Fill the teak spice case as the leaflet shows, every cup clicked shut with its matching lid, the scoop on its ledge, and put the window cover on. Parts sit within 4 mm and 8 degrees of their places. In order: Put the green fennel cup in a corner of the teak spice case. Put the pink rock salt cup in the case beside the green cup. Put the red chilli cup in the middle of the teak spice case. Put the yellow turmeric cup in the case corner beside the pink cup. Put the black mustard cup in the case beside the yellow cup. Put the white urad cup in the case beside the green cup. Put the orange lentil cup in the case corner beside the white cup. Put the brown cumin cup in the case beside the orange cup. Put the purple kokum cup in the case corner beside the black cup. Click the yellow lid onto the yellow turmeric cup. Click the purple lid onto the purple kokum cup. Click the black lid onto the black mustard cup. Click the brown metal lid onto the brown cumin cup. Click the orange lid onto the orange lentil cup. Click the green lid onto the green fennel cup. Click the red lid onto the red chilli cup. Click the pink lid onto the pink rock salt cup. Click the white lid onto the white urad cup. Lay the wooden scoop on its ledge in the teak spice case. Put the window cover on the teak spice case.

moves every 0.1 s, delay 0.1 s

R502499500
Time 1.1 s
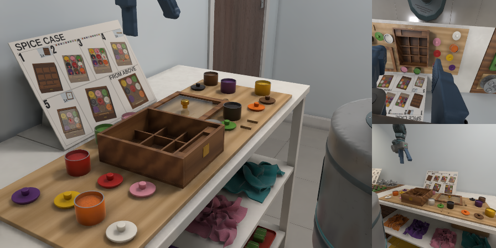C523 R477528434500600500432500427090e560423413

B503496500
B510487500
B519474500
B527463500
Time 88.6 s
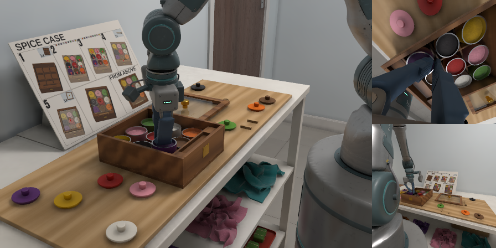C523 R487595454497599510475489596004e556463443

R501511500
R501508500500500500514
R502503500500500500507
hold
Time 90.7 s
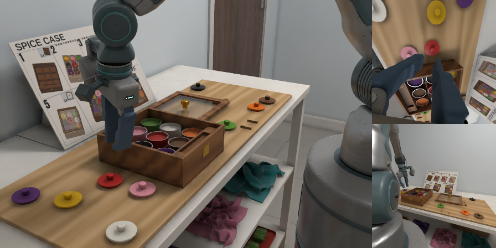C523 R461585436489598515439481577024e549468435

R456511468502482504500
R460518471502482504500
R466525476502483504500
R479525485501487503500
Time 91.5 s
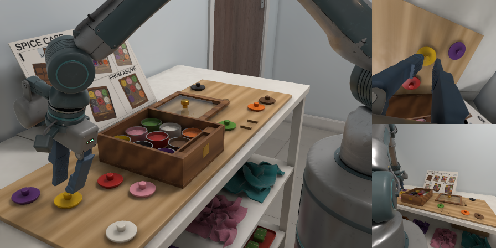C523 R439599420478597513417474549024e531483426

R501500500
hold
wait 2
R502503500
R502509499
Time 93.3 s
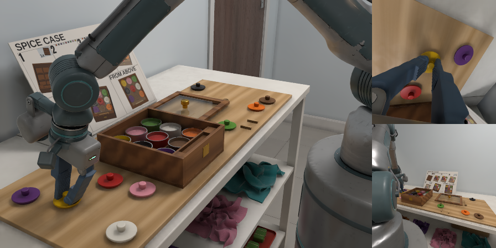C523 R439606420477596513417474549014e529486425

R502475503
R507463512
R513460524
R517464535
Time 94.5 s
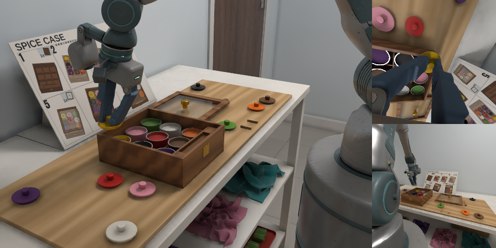C523 R457581459477597512417474549014e550467443

R507513513
R503511503
R502505501
R502500500500499501500
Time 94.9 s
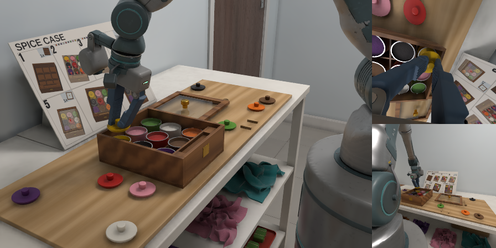C523 R459586464478597513417474549014e550467446

hold
hold
R501499500
hold
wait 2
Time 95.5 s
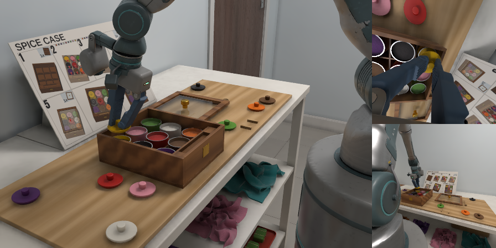C523 R459587464477596513416474548014e550467447

R502503501
R502508501
R501514501
R500516501
R500514500
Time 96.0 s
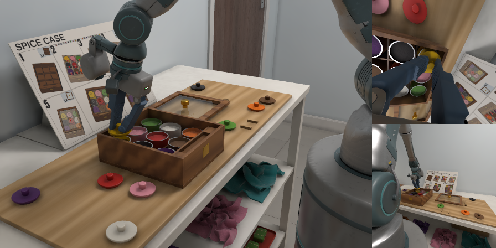C523 R459589465477596513416474548014e548468447

R500511500
R501510499
R501511500
R501509500
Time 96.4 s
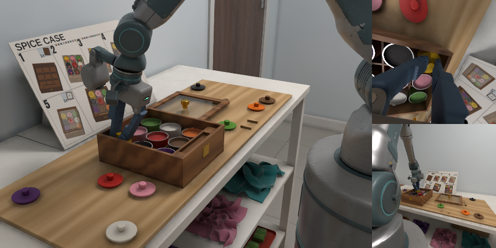C523 R459595465477596513416474548014e545470447

R501508500
R501496500
R501484500
R501481500
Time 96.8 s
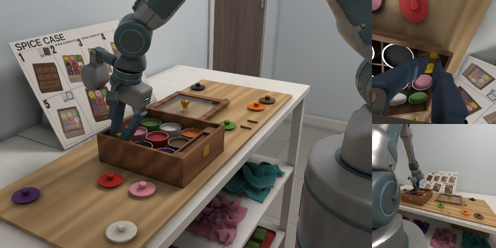C523 R459595465477596513416473548014e545471447

hold
hold
hold
hold
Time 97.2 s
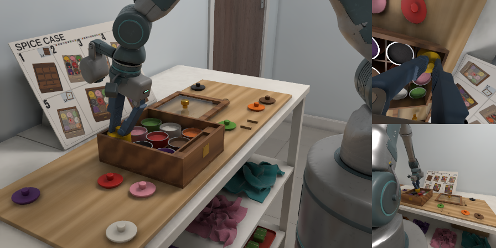C523 R459591465477597513416474548014e547469447

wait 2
R501507500
R501516500500500500514
R501514501500500500505
R501504500
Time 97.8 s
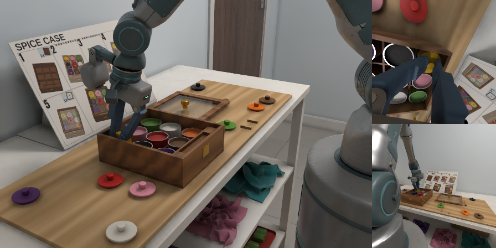C523 R459595465477596513416474548018e545470447

hold
hold
hold
R501499500
R502489500
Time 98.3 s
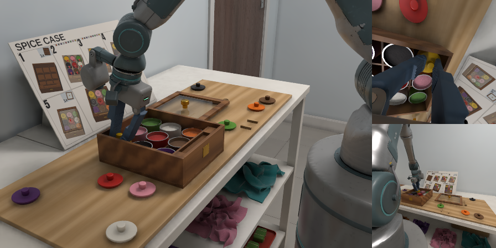C523 R459595465477597512416474548019e545470447

R501475499500499500505
R495461493500494500500
R486458486500489500500
R474471474500485500500
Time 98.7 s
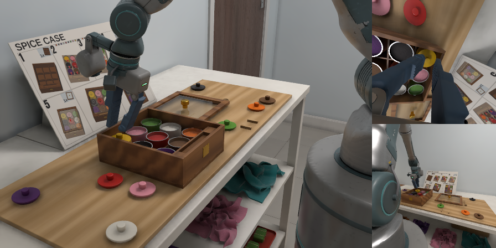C523 R457585463477597511414474544024e549468447

R466488465500483500500
R462502459500482500500
R462508459500482500500
R462510460500482501500
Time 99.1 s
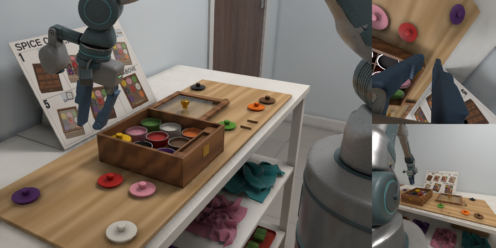C523 R443581448475597506406475522024e544471442

R462510460500483501500
R462510460499483501500
R463512461499482501500
R466519464499482501500
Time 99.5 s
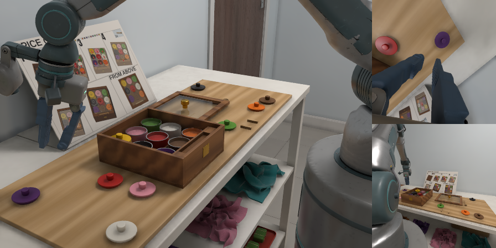C523 R427586432475597500403475498024e532481437

R471525469500484501500
R482526480500487501500
R492521491499491501500
R498512498499495501500
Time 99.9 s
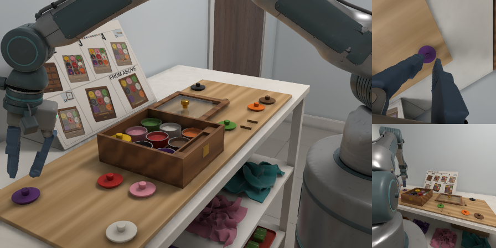C523 R417595421476597495405475479024e521495432

R500506499
R501501499
hold
hold
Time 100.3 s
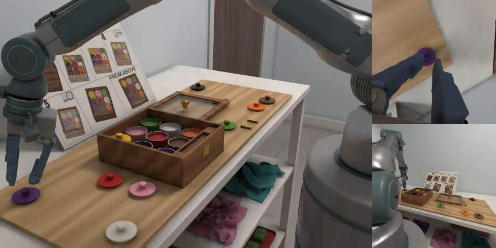C523 R416599420476597494407475475024e519497432

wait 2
R501506500
R502513500
R502518500
R502516500
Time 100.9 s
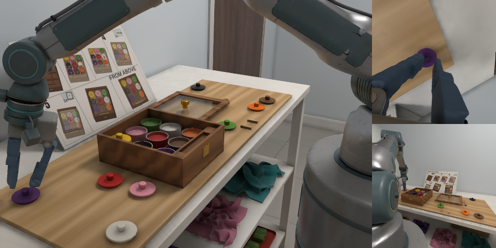C523 R416601420475597494407475475024e518498432

R501511500
R502505500
R501503500500500501485
R501503500
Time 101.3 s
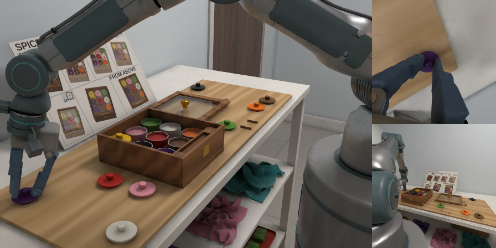C523 R416606420475597494407475475023e517500432

hold
hold
hold
R501500500500500500494
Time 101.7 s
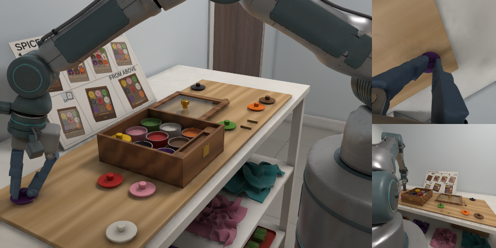C523 R416606420475597494407474475014e517500432

R501498500
R502488500500498500500
R506476501500496500500
R517463505500492500500
R530461510500488500500
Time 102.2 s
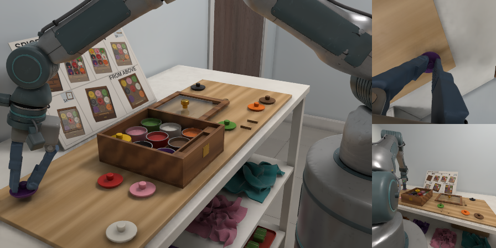C523 R417603420475597493408474472014e519497432

R541467514500486500500
R548477516500486499500
R552484516500486499500
R553486517500486499500
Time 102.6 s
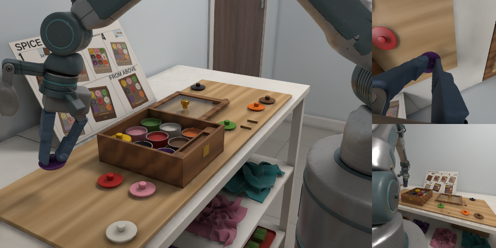C523 R434589426476596488415473454014e531482437

R553487518500485499500
R553487518500485498500
R553487518500486498500
R554486518500486499500
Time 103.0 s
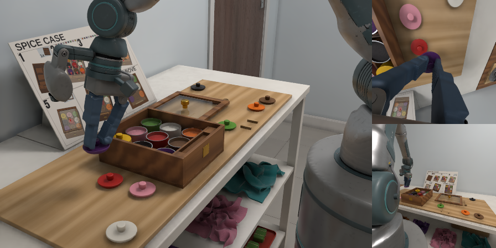C523 R455584434479596483427473438014e546470441

R554487518500485499500
R554489517500485499500
R551498517500486499500
R546507516500487499500
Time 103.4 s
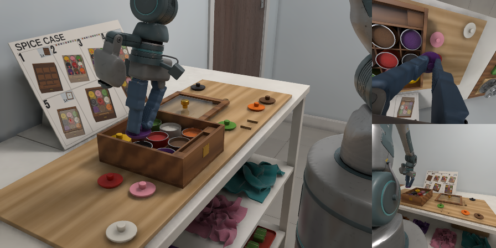C523 R474580440482596480439473425014e561461445

R530514511500489499500
R515516505500492499500
R505512502
R503506501
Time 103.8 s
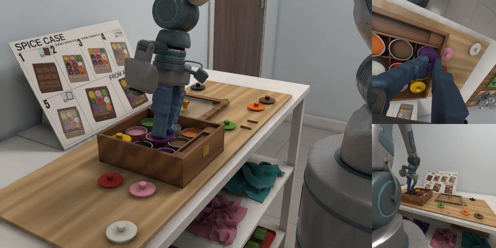C523 R487585445486596477451473417014e565459447

R502501500
hold
R501499500
hold
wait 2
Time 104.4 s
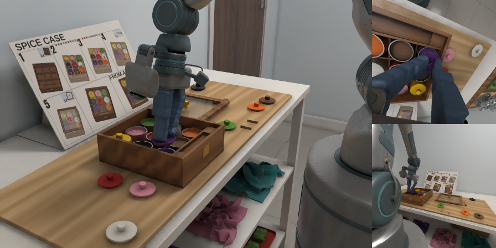C523 R487587445487596477452473417014e564460447

hold
R502503501
R503508501
R502513501
R502513500
R501512498
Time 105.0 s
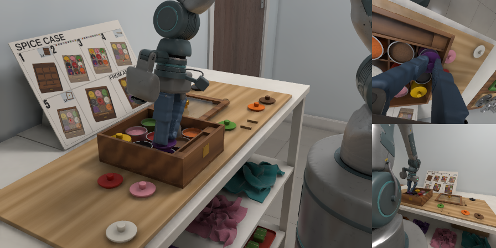C523 R487590445487596477452473417014e562461448

R502510497
R502510497
R502510499
R501507500
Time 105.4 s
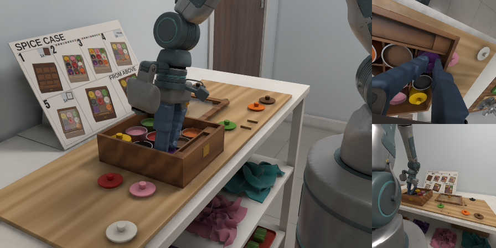C523 R487595445487596477452474416014e559462448

R501505500
R501494500
R501482500
R502480499
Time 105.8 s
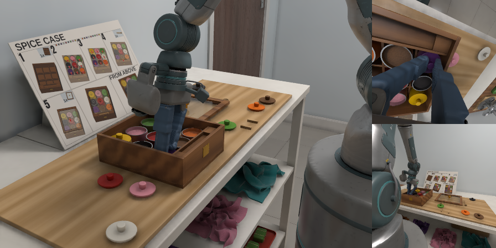C523 R487595445487596477452473417014e559462448

hold
hold
hold
hold
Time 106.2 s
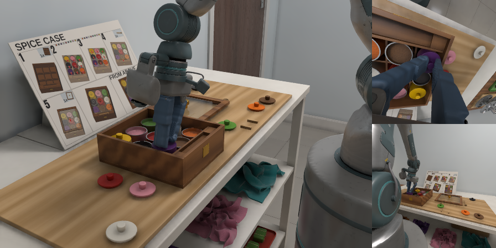C523 R487591444487596477452474416014e562461447

hold
R501508500
R501516500500500500514
R501514500500500500505
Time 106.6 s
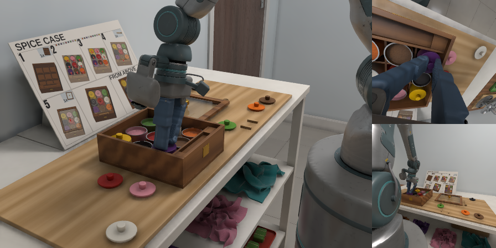C523 R487593444487596477452473417014e561461447

hold
R502499501
R502498501
R502487500
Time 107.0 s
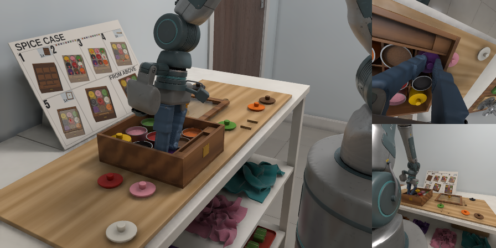C523 R487595444487596477452474416019e559462448

R502474502500500500505
R504465515500501500500
R506465531500502500500
R507476546500503500500
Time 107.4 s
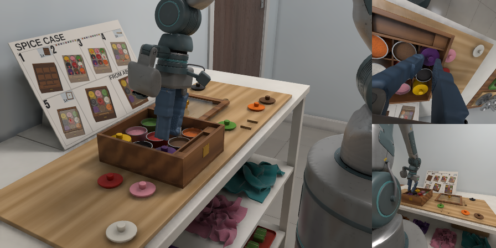C523 R488587447487596477451474417024e565460448

R508489553500503500500
R508499556500503500500
R509503557501503500500
R510504557
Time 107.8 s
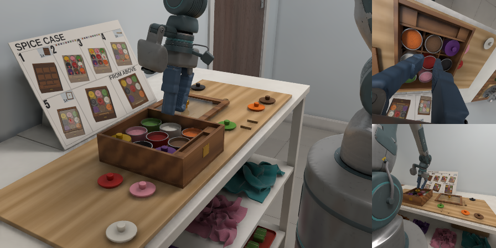C523 R490581467485596477448473419024e568459454

R511504557501502499500
R510503556501503499500
R510503556501503500500
R509502556501503500500
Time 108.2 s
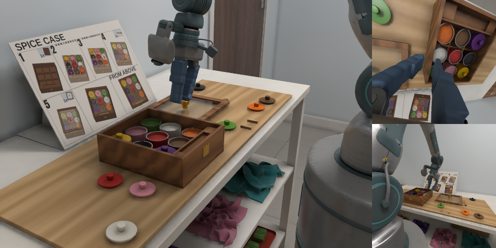C523 R494583493485596478445473421024e567462464

R509502557501503500500
R509503557501503500500
R510503557501503500500
R509503556501503499500
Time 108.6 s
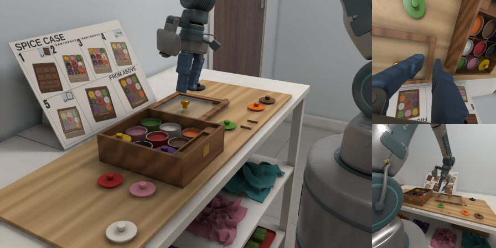C523 R498584517484596479441473423024e565466475

R508503556
R509503556501502500500
R509502556501503500500
R509501555501503500500
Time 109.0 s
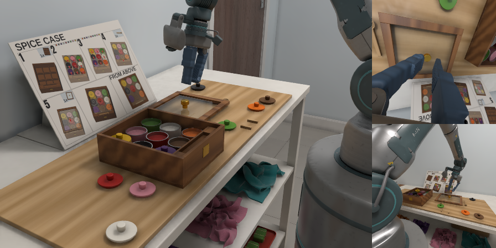C523 R501585540484596479439474425024e563473488

R508502555501503500500
R508503556501503500500
R508503556501503500500
R509504555501503500500
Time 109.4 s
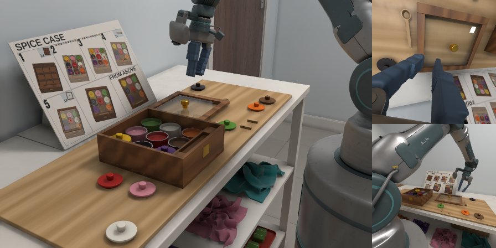C523 R504587564483597480436474428024e563484502

R509506553501503500500
R508513550501503500500
R506520544501503500500
R504522528
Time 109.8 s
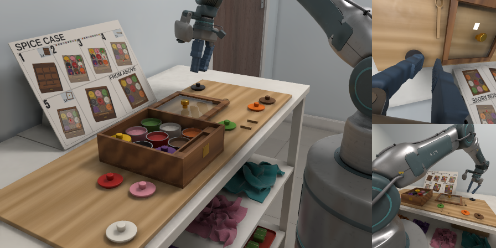C523 R507591586482597481433474431024e562499516

R501519512
R500511502
R500506500501501500500
R500502500
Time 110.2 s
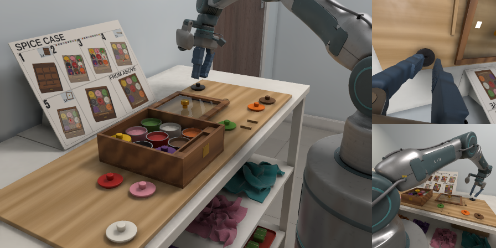C523 R508598591482597481432474431024e561510522

hold
hold
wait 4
R500498497
R499498497
